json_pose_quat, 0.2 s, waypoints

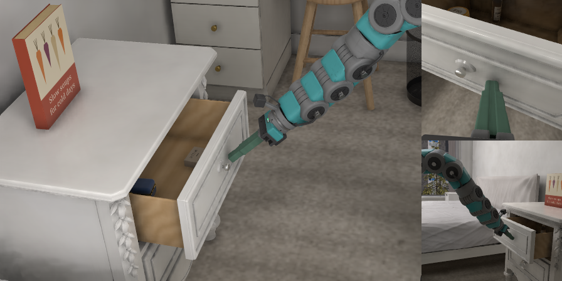R 697 -26 67, 74 26 -62, 33 -94 0, 0. Camera 233 1282 1072, 30 -77 -57, -95 -31 -9
{"arm": {"position": [0.697, -0.026, 0.067], "rotation": [0.075, -0.887, -0.150, -0.430], "gripper": 0.000}}

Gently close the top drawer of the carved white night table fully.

{"arm": {"position": [0.727, -0.026, 0.067], "rotation": [0.069, -0.883, -0.138, -0.443], "gripper": 0.001}}
